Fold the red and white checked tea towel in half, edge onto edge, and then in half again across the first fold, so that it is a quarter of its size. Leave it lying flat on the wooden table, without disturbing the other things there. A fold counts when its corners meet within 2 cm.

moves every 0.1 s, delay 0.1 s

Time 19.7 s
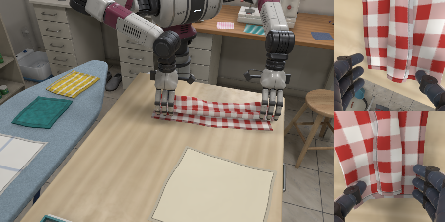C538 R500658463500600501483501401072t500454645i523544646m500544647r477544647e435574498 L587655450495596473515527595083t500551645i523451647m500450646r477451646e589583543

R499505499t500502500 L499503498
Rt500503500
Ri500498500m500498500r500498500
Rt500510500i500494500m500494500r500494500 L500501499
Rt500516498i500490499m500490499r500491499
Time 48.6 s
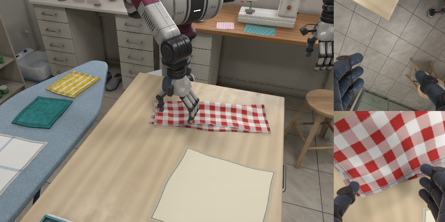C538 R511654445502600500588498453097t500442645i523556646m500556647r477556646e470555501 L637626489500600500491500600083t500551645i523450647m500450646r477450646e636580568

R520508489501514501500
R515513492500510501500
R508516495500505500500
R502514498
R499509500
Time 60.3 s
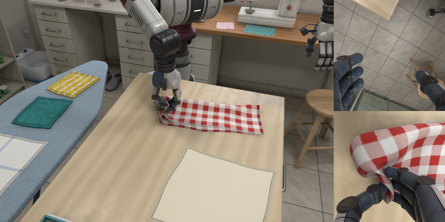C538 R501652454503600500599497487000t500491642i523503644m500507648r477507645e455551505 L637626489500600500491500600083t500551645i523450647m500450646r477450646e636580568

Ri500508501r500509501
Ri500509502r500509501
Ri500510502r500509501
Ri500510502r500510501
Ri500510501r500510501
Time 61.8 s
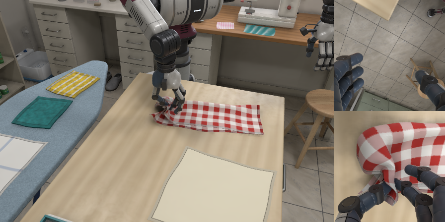C538 R501652454503600500599497487000t500495641i523533647m500509649r477533647e455551505 L637626489500600500491500600083t500551645i523450647m500450646r477450646e636580568

hold
hold
hold
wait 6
R497501499500500501500
R493502498500500502500
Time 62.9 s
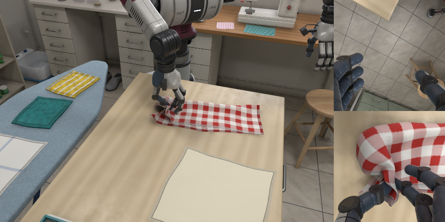C538 R501652454503600500599497487000t500495640i523533647m500510649r477533647e455551505 L637627489500600500491500600083t500551645i523450647m500450646r477450646e636580568

R490506497500500503500
R488511497500500503500
R489514497500499503500
R491513498
R494511499500500502500
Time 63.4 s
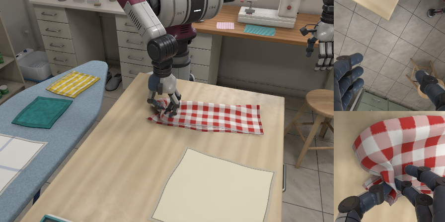C538 R495657453498600500599502487000t500495640i523533647m500510649r477533647e456553503 L637627489500600500491500600083t500551645i523450647m500450646r477450646e636580568

R497508499
R499504499
hold
hold
hold
hold
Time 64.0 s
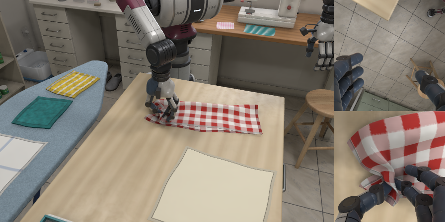C538 R494659452497600500599503487000t500496640i523533647m500510649r477533647e456554502 L637627489500600500491500600083t500551645i523450647m500450646r477450646e636580568

hold
Rt500483504m500503499
Rt500479507
Rt500479506
Rt500478504m500500499
Rt500478502m500500499
Rt500478501
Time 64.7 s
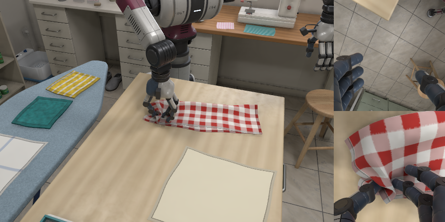C538 R494660452497600500599503487019t500475646i523533647m500511647r477533647e456554502 L637627489500600500491500600083t500551645i523450647m500450646r477450646e636580568

Rt500478500
Rt500478498
Rt500481498
Rt500485498
Rt500489498
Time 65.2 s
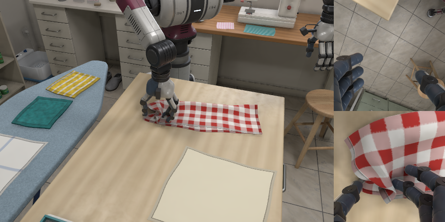C538 R494660452497600500599503487049t500444647i523533647m500511647r477533647e456554502 L637626489500600500491500600083t500551645i523450647m500450646r477450646e636580568

Rt500491499
hold
R499494501t500519500i500504500m500525500r500504500
R497483501t500522500
R498477500500491500500t500520499i500503500r500503500
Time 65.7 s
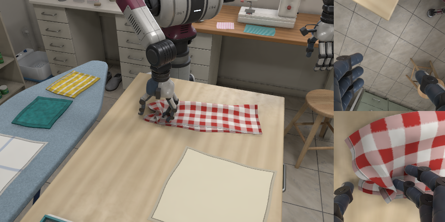C538 R494659452497600500599503487063t500435646i523533647m500516647r477533647e456553503 L637627489500600500491500600083t500551645i523450647m500450646r477450646e636580568

R500479500501474500500t500514499
R500484501501461500500t500507500i500499500m500499500r500499500
R497488503501455499500t500504500i500497500m500498500r500497500
R494492506501454499500t500503500i500501500m500502500r500501500
R491495508501453499500t500505500i500501500m500503500r500501500
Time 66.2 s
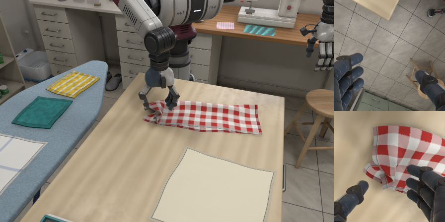C538 R493649453498600500594502535059t500457645i523535647m500534647r477535647e448552505 L637627489500600500491500600083t500551645i523450647m500450646r477450646e636580568

R489499509501453499500t500506499i500498499m500499499r500498499
R487501509501453499500t500512498i500494499m500494499r500494499
R487504510501455499500t500501500i500501500m500501500r500501500
R488507510501459500500
R492513507501469500500
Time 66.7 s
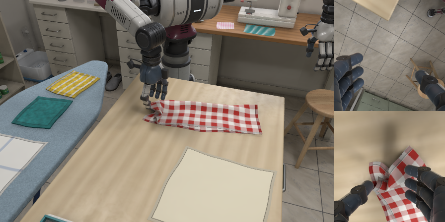C538 R487648458500600500536500593049t500466644i523532646m500532646r477532646e434558507 L637626489500600500491500600083t500551645i523450647m500450646r477450646e636580568

R495520504501482500500t500498500
R498518501500493500500
R499510500500498500500
hold
hold
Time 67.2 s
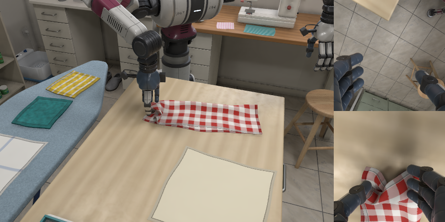C538 R485656460500600501505499600056t500462645i523536646m500536646r477536646e430563506 L637627489500600500491500600083t500551645i523450647m500450646r477450646e636580568

hold
hold
R500505500
R500511500
R499512500500501500500
R499510500
